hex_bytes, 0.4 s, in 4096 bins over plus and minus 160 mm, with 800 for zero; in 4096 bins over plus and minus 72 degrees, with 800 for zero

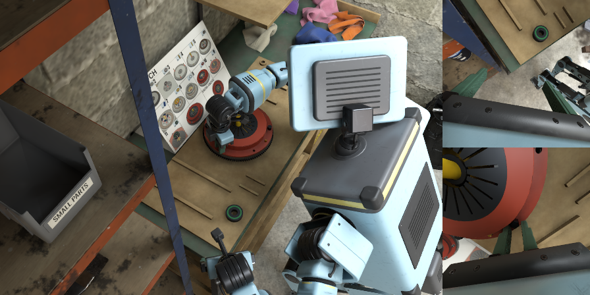R -5 1165 812, 0 100 0, 46 0 -89, 21. L 11 1083 381, -9 88 47, 98 0 19, 110. Base. Camera 1237, 0 82 57, 100 0 0

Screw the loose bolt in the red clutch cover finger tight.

80681C7FC7FA803589CFF800800800800800800000800800800
